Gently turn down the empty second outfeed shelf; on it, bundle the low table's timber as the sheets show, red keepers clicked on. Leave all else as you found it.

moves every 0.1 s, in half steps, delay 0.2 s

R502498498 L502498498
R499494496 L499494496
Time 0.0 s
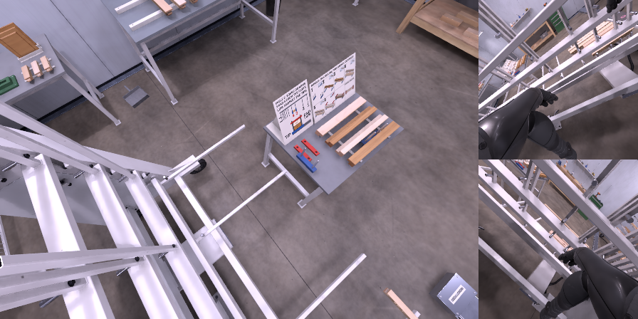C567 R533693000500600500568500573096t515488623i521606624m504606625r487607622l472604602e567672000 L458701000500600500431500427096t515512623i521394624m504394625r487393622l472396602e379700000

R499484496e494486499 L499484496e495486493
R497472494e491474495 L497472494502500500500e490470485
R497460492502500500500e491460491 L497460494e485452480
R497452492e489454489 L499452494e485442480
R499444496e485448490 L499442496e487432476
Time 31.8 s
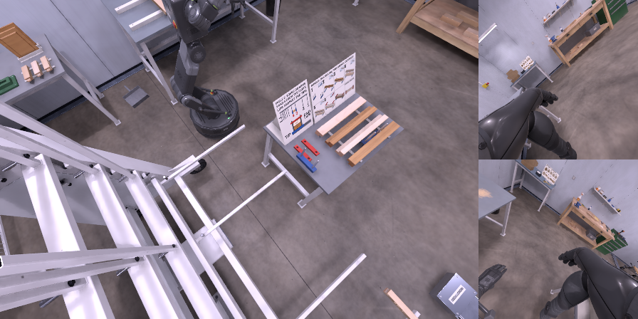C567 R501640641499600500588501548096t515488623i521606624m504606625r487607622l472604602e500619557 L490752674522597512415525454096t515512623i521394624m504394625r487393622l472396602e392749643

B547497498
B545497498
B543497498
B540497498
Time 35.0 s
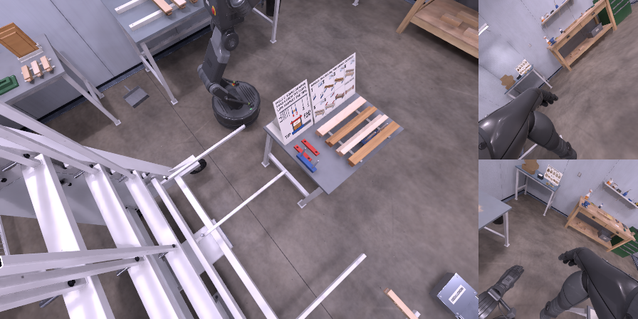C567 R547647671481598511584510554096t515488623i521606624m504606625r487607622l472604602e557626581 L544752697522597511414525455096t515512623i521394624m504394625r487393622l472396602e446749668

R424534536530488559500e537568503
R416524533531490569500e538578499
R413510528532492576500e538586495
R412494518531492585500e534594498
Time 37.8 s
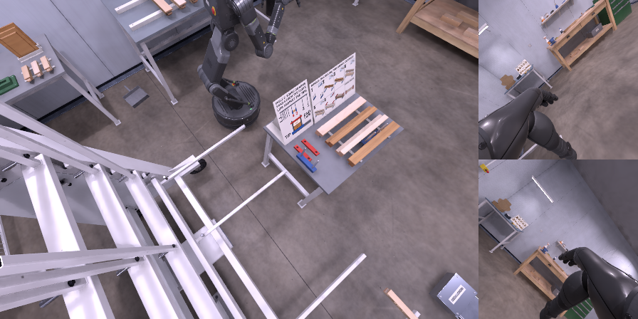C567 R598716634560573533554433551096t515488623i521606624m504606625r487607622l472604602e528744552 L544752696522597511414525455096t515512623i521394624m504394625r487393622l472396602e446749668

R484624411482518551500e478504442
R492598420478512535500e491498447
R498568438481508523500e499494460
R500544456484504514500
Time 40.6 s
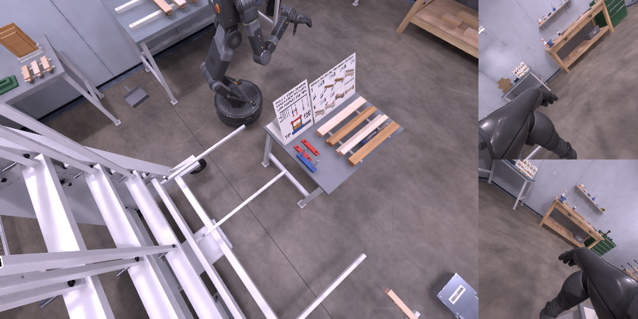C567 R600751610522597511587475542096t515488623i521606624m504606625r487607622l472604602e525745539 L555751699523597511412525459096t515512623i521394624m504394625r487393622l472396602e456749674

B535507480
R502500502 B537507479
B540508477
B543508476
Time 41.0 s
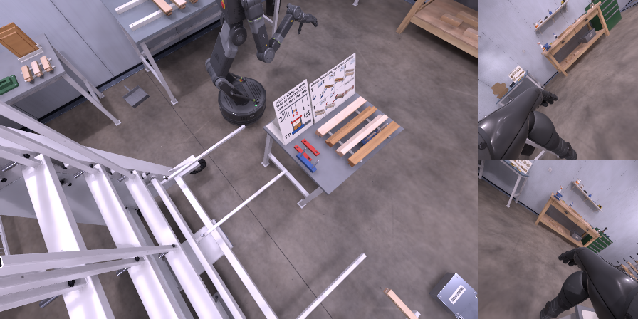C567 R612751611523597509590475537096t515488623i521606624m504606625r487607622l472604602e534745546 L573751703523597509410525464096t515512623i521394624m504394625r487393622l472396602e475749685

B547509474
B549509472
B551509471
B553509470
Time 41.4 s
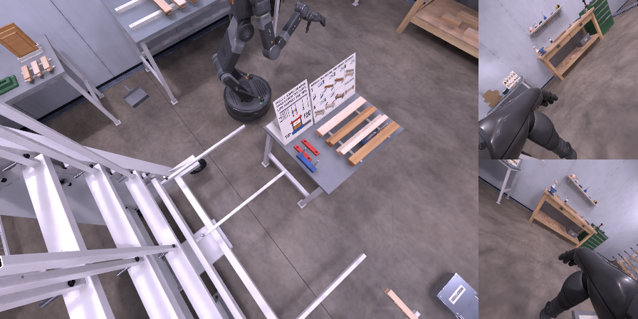C567 R628751612523597508592475530096t515488623i521606624m504606625r487607622l472604602e545745553 L595751706524597508408525471096t515512623i521394624m504394625r487393622l472396602e497749696

B556510469
B558511467
B560511466
B562511464
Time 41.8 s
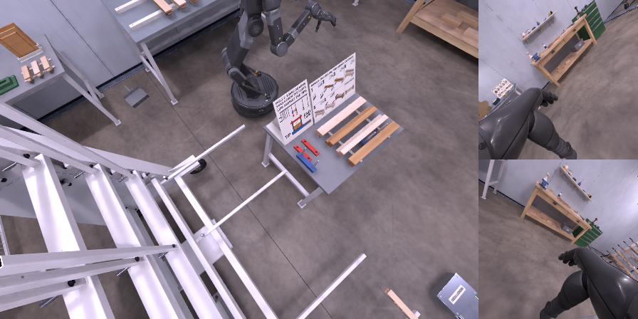C567 R644751612524597506594475523096t515488623i521606624m504606625r487607622l472604602e556745558 L619751708524597506406525478096t515512623i521394624m504394625r487393622l472396602e517749704

B564511464
B566512463
B568512461
B570512460
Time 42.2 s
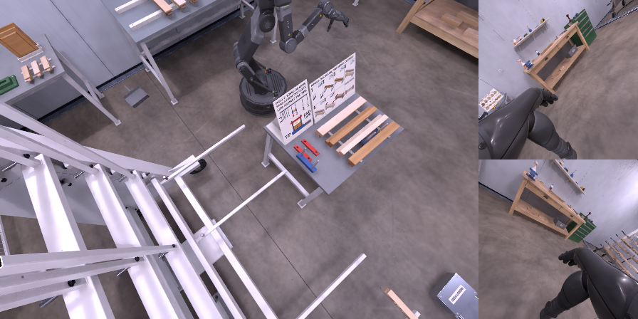C567 R666751609524597503596476513096t515488623i521606624m504606625r487607622l472604602e572745565 L651751708525597503404525488096t515512623i521394624m504394625r487393622l472396602e548749714

B570512461
B572513460
B572512459
B573512458
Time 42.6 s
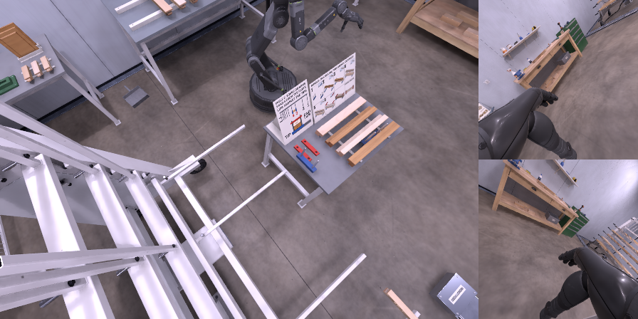C567 R693751603524597500597476501096t515488623i521606624m504606625r487607622l472604602e597745572 L690751703525597500403525500096t515512623i521394624m504394625r487393622l472396602e595749723

B573513458
B575513458
B575513458
B577513457
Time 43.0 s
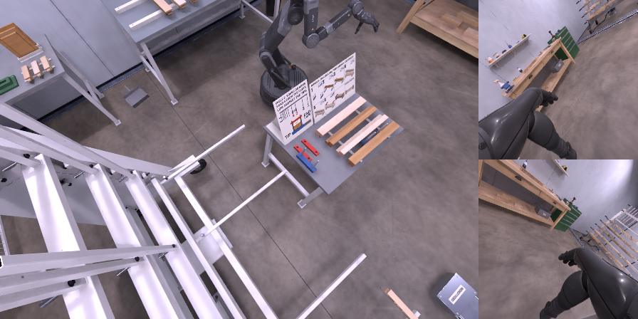C567 R713751595524597498596475490096t515488623i521606624m504606625r487607622l472604602e612745574 L722751694525597497404525511096t515512623i521394624m504394625r487393622l472396602e624749725

B576513457
B576513457
B576513457
B576513457
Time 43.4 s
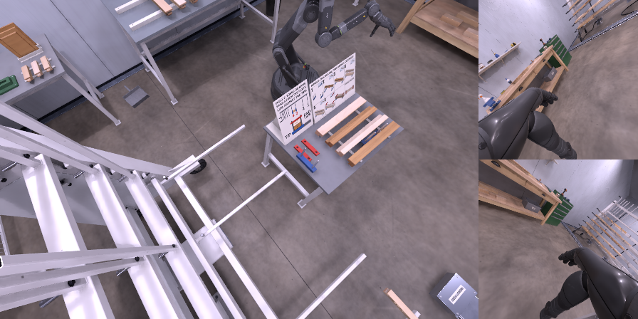C567 R737751583524597495594476478096t515488623i521606624m504606625r487607622l472604602e634745575 L758751681524597494406525522096t515512623i521394624m504394625r487393622l472396602e665749723

B574513458
B575513457
B574512458
B572512459
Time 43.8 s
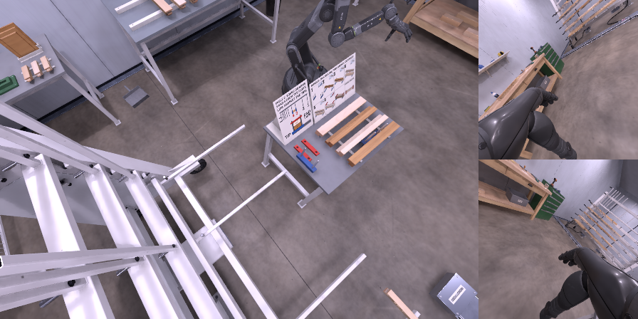C567 R762751566523597491590476465096t515488623i521606624m504606625r487607622l472604602e661745572 L796751660523597491410525535096t515512623i521394624m504394625r487393622l472396602e714749714

B572513460
B570513460
B568512461
B568512462
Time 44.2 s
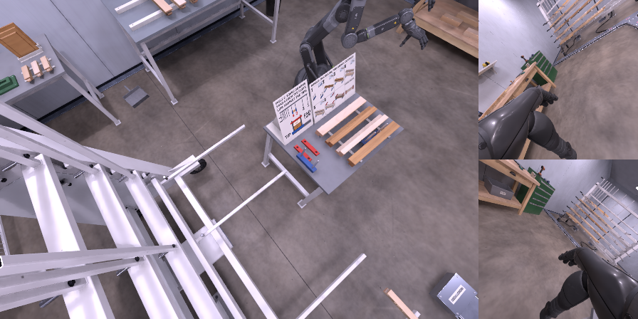C567 R778751551522597489586476456096t515488623i521606624m504606625r487607622l472604602e676745568 L822751641522597488414525545096t515512623i521394624m504394625r487393622l472396602e742749705

B567512463
B563511464
B562510464
B560510466
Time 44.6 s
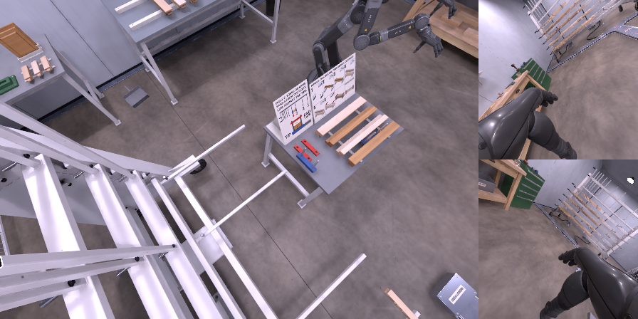C567 R796752532520597486580476445096t515488623i521606624m504606625r487607622l472604602e699745560 L851752615520597486420525555096t515512623i521394624m504394625r487393622l472396602e783749686

B557511468
B554510469
B553510470
B551509471
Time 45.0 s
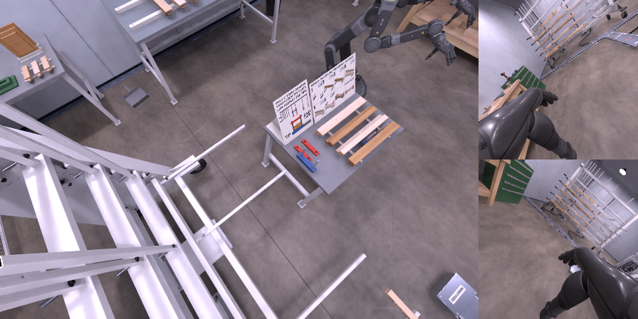C567 R807752516519597485575476439096t515488623i521606624m504606625r487607622l472604602e710745555 L868752595519597484425525562096t515512623i521394624m504394625r487393622l472396602e803749674

B548509473
B546509474
B543508476
B540507477
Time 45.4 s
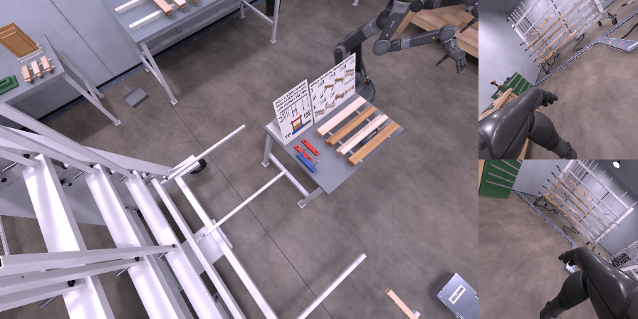C567 R817752499517597483569476432096t515488623i521606624m504606625r487607622l472604602e726745546 L886752571517597482432525569096t515512623i521394624m504394625r487393622l472396602e831749655

B537507479
B535507480
B530506483
B527505484
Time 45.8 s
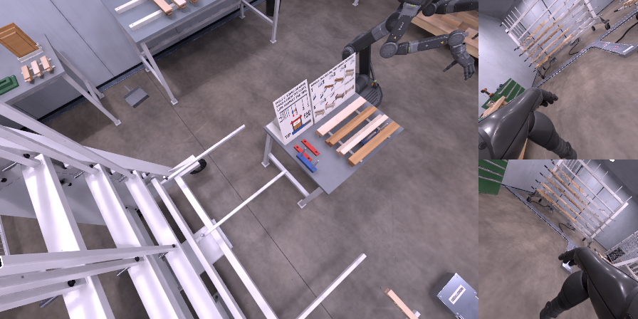C567 R823752487516597482564476427096t515488623i521606624m504606625r487607622l472604602e735745539 L896751554516597481436525573096t515512623i521394624m504394625r487393622l472396602e846749642

B525505486
B521504488
B518504490
B515503492
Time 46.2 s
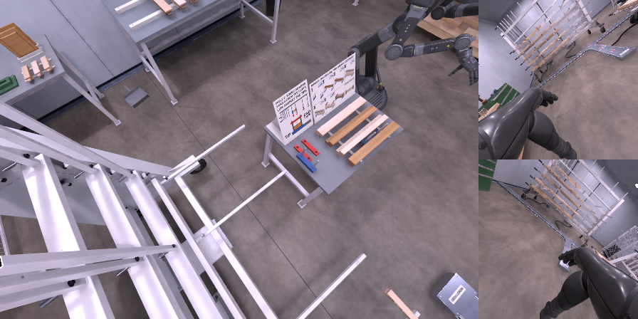C567 R826752478515597481561476425096t515488623i521606624m504606625r487607622l472604602e740745535 L903751542515597481440525576096t515512623i521394624m504394625r487393622l472396602e856749632

B511503494
B508502495
hold
B502500499
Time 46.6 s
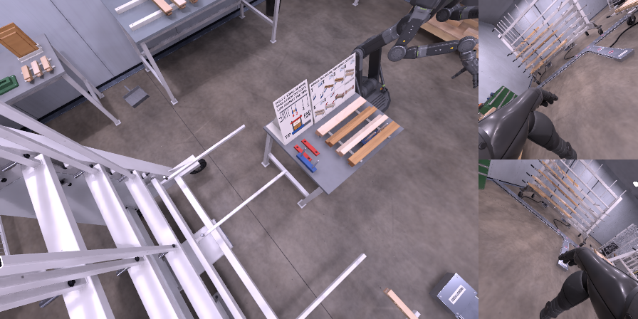C567 R828752474515597481560476423096t515488623i521606624m504606625r487607622l472604602e743745533 L906752536515597480441525577096t515512623i521394624m504394625r487393622l472396602e860749628

B502501498
B505503495
B509505492
B512506489
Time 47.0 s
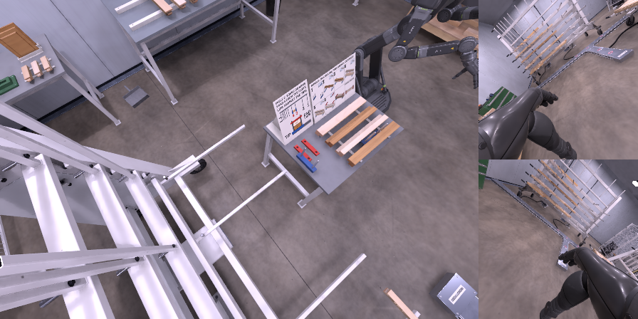C567 R828751473515597481559476423096t515488623i521606624m504606625r487607622l472604602e743745532 L906751535515597480442525577096t515512623i521394624m504394625r487393622l472396602e861749627

B515508486
B519510482
B522511479
B525513477
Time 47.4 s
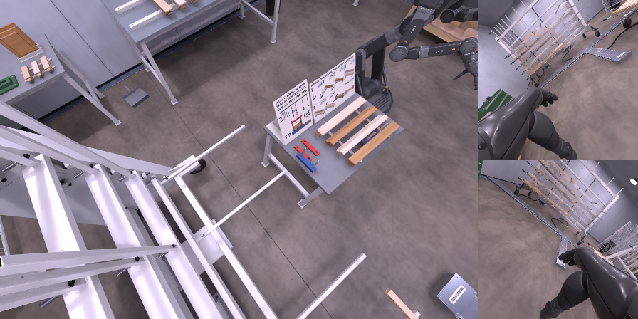C567 R829751470514597480557475421096t515488623i521606624m504606625r487607622l472604602e746745532 L909751529514597480444525579096t515512623i521394624m504394625r487393622l472396602e867749623

B528515474
B530516471
B533517468
B537518466
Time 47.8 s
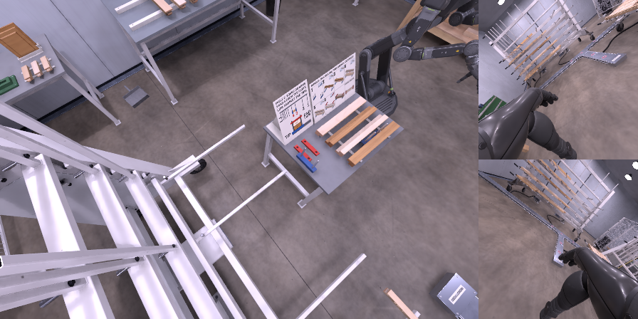C567 R831751462513597479550475417096t515488623i521606624m504606625r487607622l472604602e754745530 L915751515513597479450525583096t515512623i521394624m504394625r487393622l472396602e883749610

B540520463
B542521460
B545523458
B547524456
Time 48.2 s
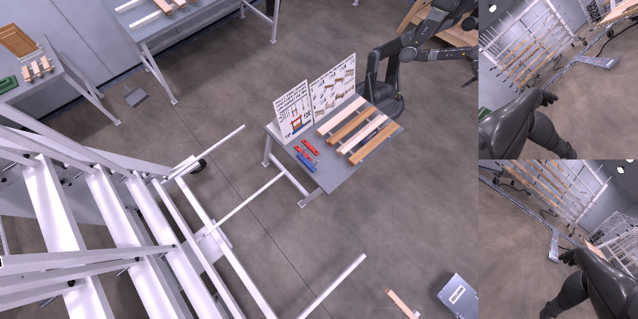C567 R833751451511597478541475412096t515488623i521606624m504606625r487607622l472604602e764745526 L922751495511597477459525588096t515512623i521394624m504394625r487393622l472396602e900749592

B550525453
B553526451
B555527449
B557527447
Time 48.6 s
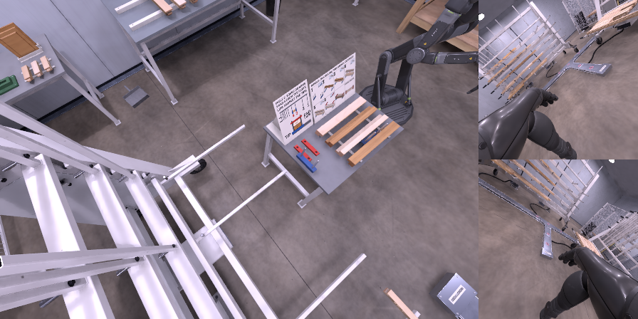C567 R834751438508597477530475408096t515488623i521606624m504606625r487607622l472604602e775745521 L928751470507597476471525592096t515512623i521394624m504394625r487393622l472396602e919749568

B559528445
B561529444
B562530442
B564531440
